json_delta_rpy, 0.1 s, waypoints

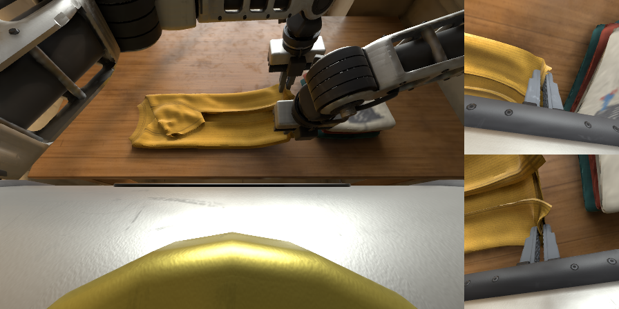R 301 -146 870, 25 -8 -97, 0 -100 8, 8. L 437 -148 871, 0 -8 -100, 0 -100 8, 7. Base. Head 0 69. Camera 96 0 1224, 36 0 -93, 0 -100 0

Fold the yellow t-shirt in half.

{"right": {"position": {"x": 0.1, "y": -1.9, "z": 20.7}, "rotation": {"roll": -4.4, "pitch": -0.1, "yaw": 0.0}}, "left": {"position": {"x": -0.3, "y": -2.0, "z": 20.7}, "rotation": {"roll": -4.4, "pitch": 0.0, "yaw": 0.0}, "grip": 0.04}, "base": {"forward": 0.1, "left": 0.0, "turn_left": 0.0}, "head": {"pan": -0.1, "tilt": -0.6}}
